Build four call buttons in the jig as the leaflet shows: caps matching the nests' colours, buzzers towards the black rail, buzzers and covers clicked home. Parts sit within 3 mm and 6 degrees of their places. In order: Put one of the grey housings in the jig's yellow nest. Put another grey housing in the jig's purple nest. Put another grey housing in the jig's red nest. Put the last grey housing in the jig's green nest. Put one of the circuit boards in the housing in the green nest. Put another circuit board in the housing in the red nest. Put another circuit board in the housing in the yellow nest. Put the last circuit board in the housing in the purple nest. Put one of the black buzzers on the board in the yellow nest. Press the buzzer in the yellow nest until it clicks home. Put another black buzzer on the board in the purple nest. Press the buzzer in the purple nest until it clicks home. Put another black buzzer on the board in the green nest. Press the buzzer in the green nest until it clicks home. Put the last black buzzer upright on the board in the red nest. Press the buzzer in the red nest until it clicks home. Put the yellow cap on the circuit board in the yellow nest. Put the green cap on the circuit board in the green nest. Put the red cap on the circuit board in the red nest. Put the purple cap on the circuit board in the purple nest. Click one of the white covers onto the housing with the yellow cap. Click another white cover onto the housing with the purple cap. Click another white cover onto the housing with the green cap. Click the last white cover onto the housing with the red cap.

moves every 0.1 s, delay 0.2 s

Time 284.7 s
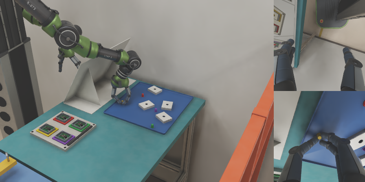C530 R483698575508600496600492505003t500490645i512512647m488506645e425600551 L407683634511599495408512536126t500575645i512426647m488426647e342594659

R503483493
R511479482500498500500
R518478469500496500500
R524479454500493500500
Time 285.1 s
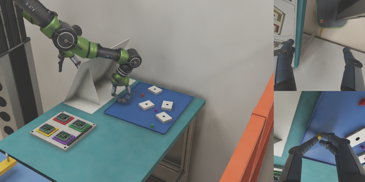C530 R483695574508600497600492505002t500489645i512512647m488506645e423601550 L407683634511599495408512536126t500575645i512426647m488426647e342594659

R525481445500490498500
R518484439501487493500
R507487439501485487500
R490489442500483485500
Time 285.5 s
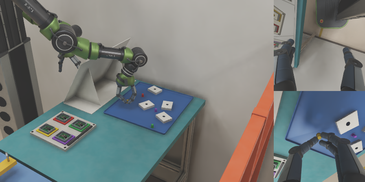C530 R492688557510599498598490516002t500489645i512512647m488506645e423603542 L408683634511599495408512536126t500575645i512426647m488426647e342594659

R474490446499481486500
R458492454497480490500
R447494463496480493500
R439496471496482496500
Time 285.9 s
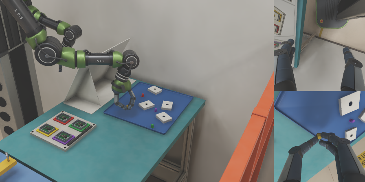C530 R488684541524597502592477533002t500489645i512512647m488506645e409612535 L407683634511599495408512536126t500575645i512426647m488426647e342594659

R434498477496484499500
R431499481496486501500
R430500484496488503500
R430501485497489504500
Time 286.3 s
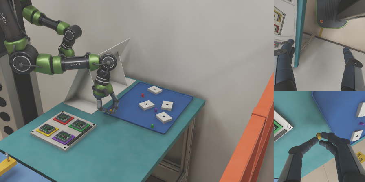C530 R469683531528596504582474551002t500489645i512512647m488506645e385619531 L407683634511599495408512536126t500575645i512426647m488426647e342594659

R430502486497491506500i500493497
R430503486498492507500
R431503486498493508500
R433504485498494509500
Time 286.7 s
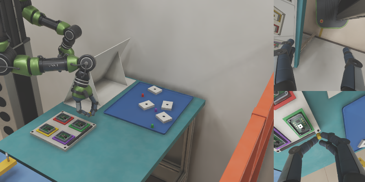C530 R445683527523597503576480562002t500489645i512511646m488506645e363619529 L407683634511599495408512537126t500575645i512426647m488426647e342594659

R436504485498495510500
R440505486499495509500
R446506486499495506500
R453507487499495504500
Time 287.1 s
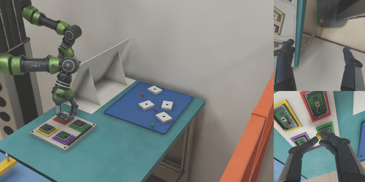C530 R423685522513599503573489567002t500489645i512511646m488506645e345616529 L407683634511599495408512537126t500575645i512426647m488426647e342594659

R460507488499496502500
R468507490500496501500
R474507492500497500500
R482507494
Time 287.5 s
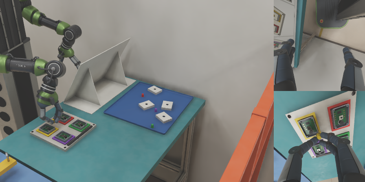C530 R407687518508600503570492571002t500489645i512511646m488506645e332612531 L407683634512599495408512537126t500575645i512426647m488426647e342594659

R489507496
R495505498499499500500
hold
R500501500
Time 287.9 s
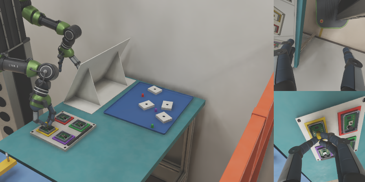C530 R401689516508600503568492573002t500489645i512511646m488506645e326608534 L407683634512599495408512537126t500575645i512426647m488426647e342594659

hold
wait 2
R500500500501500500500
hold
hold
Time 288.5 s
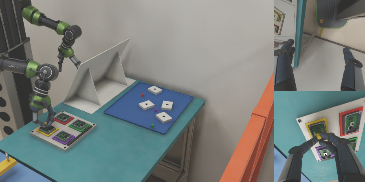C530 R401690516508600503568493573002t500489645i512511646m488506645e326608533 L407683634512599495408512537126t500575645i512426647m488426647e342594659

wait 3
R501500500
R502500500
hold
hold
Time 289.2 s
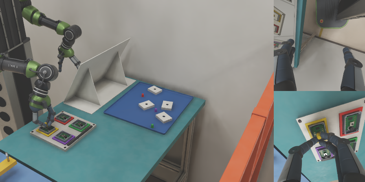C530 R401690516508600503568492573002t500489645i512511646m488506645e326608534 L407683634512599495408512537126t500575645i512426647m488426647e342594659

hold
R501501500502499500500
R501503501503498499500
R501504501503498499500
R501505501
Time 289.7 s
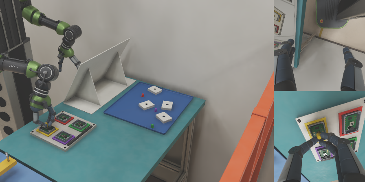C530 R401690516508600504567491574002t500489645i512511646m488506645e326609534 L407683634512599495408512537126t500575645i512426647m488426647e342594659

R501506500
R501506500
R500505500
hold
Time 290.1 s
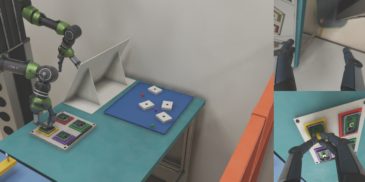C530 R402692516509599507566489574002t500489645i512511646m488506645e327609535 L407683634512599495408512536126t500575645i512426647m488426647e342594659

hold
hold
Rt500502499i500495498
Rt500501500i500498500
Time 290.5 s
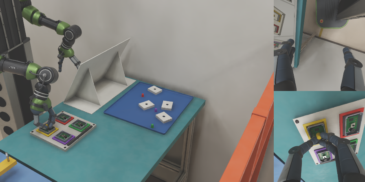C530 R402693516509599507566489574002t500489645i512511646m488506645e327609535 L407683634512599495408512537126t500575645i512426647m488426647e342594659

R500499499t500499500i500501500m500501500
Rt500498500i500502500m500503500
Rt500497500i500503500m500504500
Rt500496500i500504500m500505500
Rt500494500i500506500m500509501
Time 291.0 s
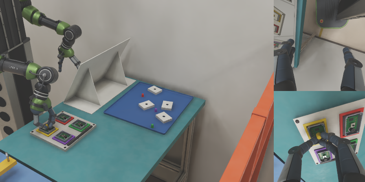C530 R401692516509599506566489574005t500487645i512512646m488506645e327609535 L407683634512599495408512537126t500575645i512426647m488426647e342594659

Ri500504500m500509501
Rm500507501
hold
hold
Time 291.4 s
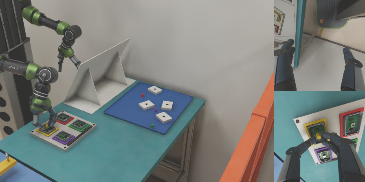C530 R401692516509599506566489574017t500482645i512517646m488514646e327609535 L407683634512599495408512537126t500575645i512426647m488426647e342594659

R501498500
R501496500
R503488501501499500500
R507481501501497500500
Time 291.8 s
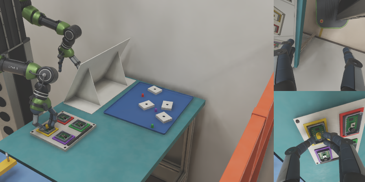C530 R402692516509599506566489574020t500481645i512518646m488518646e327609535 L407683634512599495408512537126t500575645i512426647m488426647e342594659

R523477502500491500500
R541479504499484500500
R558484506499477500500
R568489507500473500500
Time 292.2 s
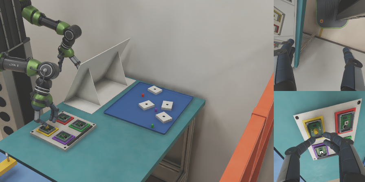C530 R405686517509599507562489578020t500481645i512518646m488518646e327609535 L407683634512599495408512536126t500575645i512426647m488426647e342594659

R573492507500472501500
R574494507499471500500
R574495508499471500500
R574497508499470499500
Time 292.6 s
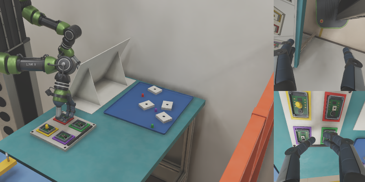C530 R427683518506599509536489593020t500481645i512518646m488518646e342615530 L407683634512599495408512537126t500575645i512426647m488426647e342594659

R574498508499470499500
R574499508500471499500
R574500507500471499500
R573501507500471499500
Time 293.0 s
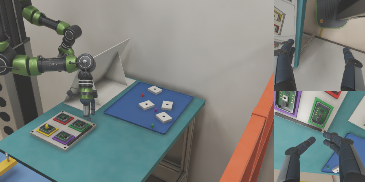C530 R452682521503600510503490599020t500481645i512518646m488518646e362619530 L407683634511599495408512537126t500575645i512426647m488426647e342594659

R573503507499471499500
R573504508499471499500
R573505508500471498500
R572506508500471498500
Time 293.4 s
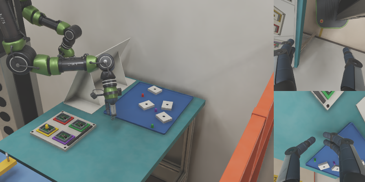C530 R476683523499600510470491595020t500481645i512518646m488518646e383619530 L407683634511599495408512537126t500575645i512426647m488426647e342594659

R569508507500472498500
R564510506500474498500
R556511506500477498500
R548512505500480498500
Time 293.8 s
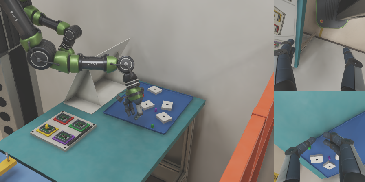C530 R500685525497600509441491580020t500481645i512518646m488518646e404614531 L407683634511599495408512537126t500575645i512426647m488426647e342594659

R538514504500484499500
R529515503500488499500
R518514502501492499500
R509512501
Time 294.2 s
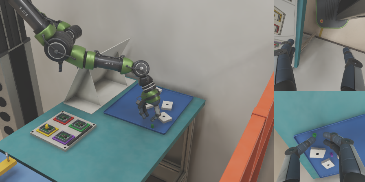C530 R516689527495600508424492565020t500481645i512518646m488518646e422605531 L407683634511599495408512537126t500575645i512426647m488426647e342594659

R503507500
hold
R500500500500500499500
R499500500
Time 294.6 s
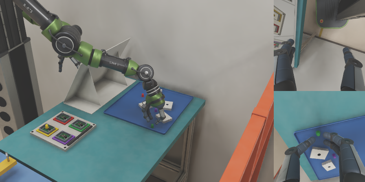C530 R520693527496600508421492560020t500481645i512518646m488518646e430599531 L407683634511599495408512537126t500575645i512426647m488426647e342594659

hold
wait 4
R497498500
hold
hold
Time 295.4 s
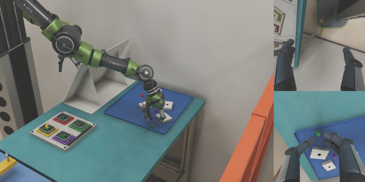C530 R520693527496600508421492560020t500481645i512518646m488518646e430599531 L407683634511599495408512536126t500575645i512426647m488426647e342594659

hold
hold
R499507500
R499513500
R499515500
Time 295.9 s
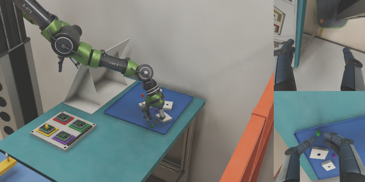C530 R520693527496600508421492560020t500481645i512518646m488518646e429600531 L407683634511599495408512537126t500575645i512426647m488426647e342594659

R500512500
R499507500
hold
hold
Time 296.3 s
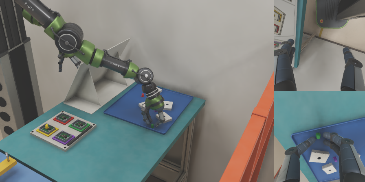C530 R520698527496600508421492560020t500481645i512518646m488518646e434596531 L407683634511599495408512537126t500575645i512426647m488426647e342594659

hold
Rt500503500i500496500m500497500
Rt500504500i500495500m500496500
hold
Rt500504500i500495500m500496500
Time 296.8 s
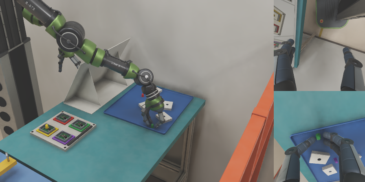C530 R520698527496600508421492560019t500481645i512518646m488518646e435595531 L407683634511599495408512537126t500575645i512426647m488426647e342594659

Rt500504500i500495500m500496500
R499499500t500504500m500496500
Rt500501500i500499500m500499500
Rt500504498i500497498m500498499
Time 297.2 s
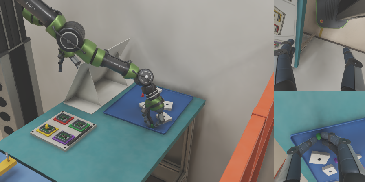C530 R520699527496600508421492560009t500486645i512512647m488513646e435595531 L407683634511599495408512537126t500575645i512426647m488426647e342594659

Ri500496498
Rt500505498i500495498m500497499
hold
R499497500t500503499i500494498
